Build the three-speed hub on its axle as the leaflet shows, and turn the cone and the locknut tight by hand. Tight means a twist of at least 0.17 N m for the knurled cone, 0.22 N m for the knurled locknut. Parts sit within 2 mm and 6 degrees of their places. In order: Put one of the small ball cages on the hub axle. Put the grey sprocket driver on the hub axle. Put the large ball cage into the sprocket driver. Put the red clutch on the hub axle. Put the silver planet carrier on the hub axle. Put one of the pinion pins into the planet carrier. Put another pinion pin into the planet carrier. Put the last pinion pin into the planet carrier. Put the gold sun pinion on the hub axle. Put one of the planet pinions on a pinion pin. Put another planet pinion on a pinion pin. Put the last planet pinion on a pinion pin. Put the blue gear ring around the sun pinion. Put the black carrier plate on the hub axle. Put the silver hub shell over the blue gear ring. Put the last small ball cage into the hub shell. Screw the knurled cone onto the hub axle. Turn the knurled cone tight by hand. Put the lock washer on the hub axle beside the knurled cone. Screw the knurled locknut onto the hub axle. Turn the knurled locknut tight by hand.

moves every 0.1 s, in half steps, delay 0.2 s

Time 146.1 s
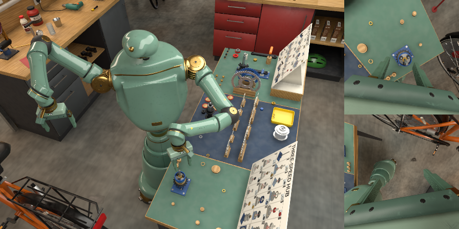C547 R362722442500600500401500487110e344657512 L499777419508597478408499462060e558738465

L603464511494500497500e569488556
L605464511494500495500e567484560
L605464511494500495500
L603464513494500495500
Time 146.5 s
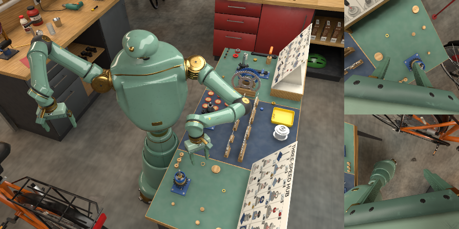C547 R362722442500600500401500487110e344657512 L522769422510596474408499462060e573734477

L605464513494500497500
L603466513494498497500
L603466513494498495500
L603464511494500495500
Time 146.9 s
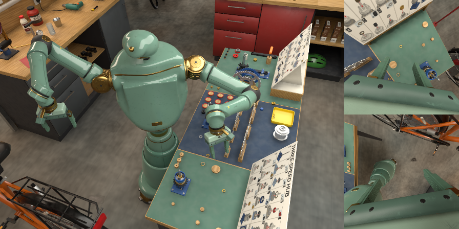C547 R362722442500600500401500487110e344657512 L545761424512594469408499462060e585730492

L603462513494500497500
L603462513492500497500
L603464513492500495500
L603464513494500495500
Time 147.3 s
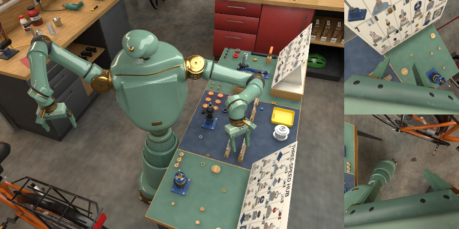C547 R362722442500600500401500487110e344657512 L568753427514592464407499462060e592725507

L601464513494500497500
L601462513492498497500
L603464513492498495500
L603464513494500495500
